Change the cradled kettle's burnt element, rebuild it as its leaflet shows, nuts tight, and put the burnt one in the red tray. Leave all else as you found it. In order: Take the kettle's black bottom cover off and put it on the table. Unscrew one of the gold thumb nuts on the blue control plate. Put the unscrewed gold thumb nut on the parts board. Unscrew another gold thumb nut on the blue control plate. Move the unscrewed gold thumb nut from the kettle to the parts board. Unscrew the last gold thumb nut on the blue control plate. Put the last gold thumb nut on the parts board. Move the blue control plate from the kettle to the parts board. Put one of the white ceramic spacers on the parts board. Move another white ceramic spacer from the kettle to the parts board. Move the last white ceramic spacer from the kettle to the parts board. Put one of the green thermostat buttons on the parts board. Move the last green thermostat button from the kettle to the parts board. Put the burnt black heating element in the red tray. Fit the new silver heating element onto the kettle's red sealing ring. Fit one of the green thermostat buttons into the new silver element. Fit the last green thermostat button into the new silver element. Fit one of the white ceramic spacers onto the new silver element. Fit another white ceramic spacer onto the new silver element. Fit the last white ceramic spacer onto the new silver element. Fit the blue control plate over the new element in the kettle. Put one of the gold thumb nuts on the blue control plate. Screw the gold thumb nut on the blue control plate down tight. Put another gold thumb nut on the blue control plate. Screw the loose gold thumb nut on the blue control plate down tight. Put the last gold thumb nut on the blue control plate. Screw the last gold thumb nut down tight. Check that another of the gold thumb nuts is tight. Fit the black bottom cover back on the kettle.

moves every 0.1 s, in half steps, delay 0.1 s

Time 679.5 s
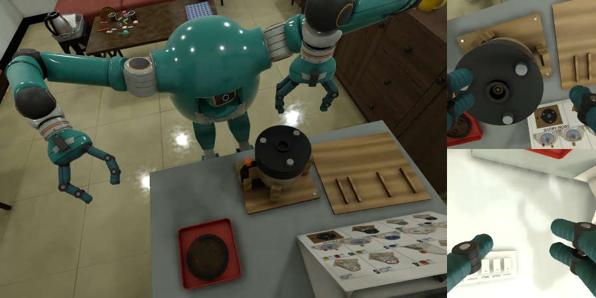C557 R414618302553554435578500563050t500466645i512534647m488533646e339600398 L537612351500600499599500483087t500553646i512449647m488448647e593576397

L543500550503540500500
L529500536503536500500
L515502519501522499500
hold
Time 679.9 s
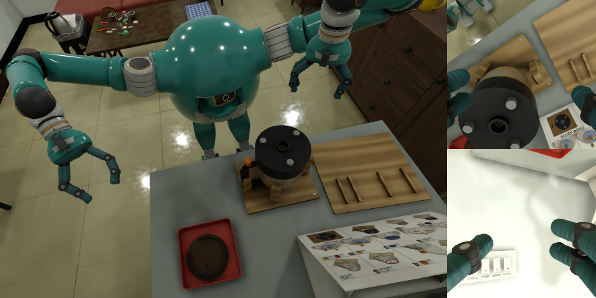C557 R414617302553554435578500563050t500466645i512534647m488533646e339600398 L547612364500600500588500453089t500554646i512447647m488447647e601583407

hold
hold
L500500500
hold
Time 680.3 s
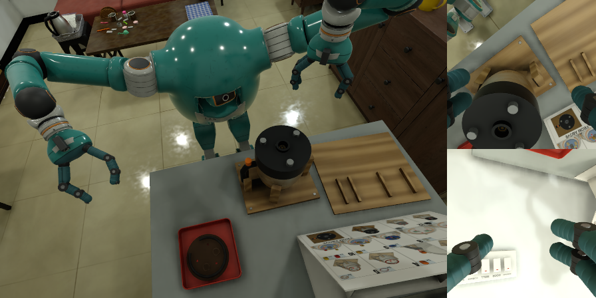C557 R414617302553554435578500563050t500466645i512534647m488533646e339600398 L547612364500600500588500452089t500554646i512447647m488447647e600583407

hold
hold
hold
hold
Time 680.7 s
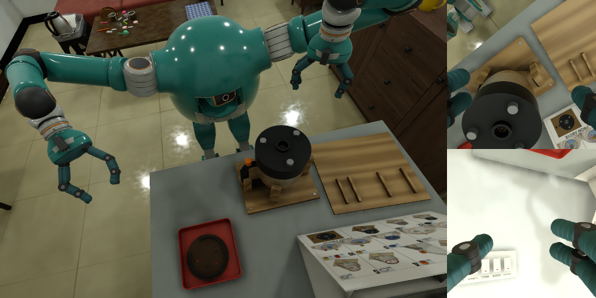C557 R414617302553554435578500563050t500466645i512534647m488533646e339600398 L547612364500600500588500452089t500554646i512447647m488447647e600583407

hold
hold
hold
hold
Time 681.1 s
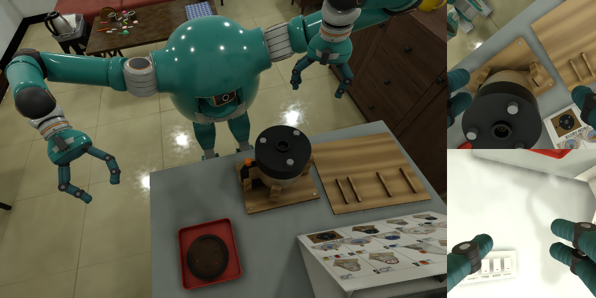C557 R414617302553554435578500563050t500466645i512534647m488533646e339600398 L547612364500600500588500452089t500554646i512447647m488447647e600583407

done
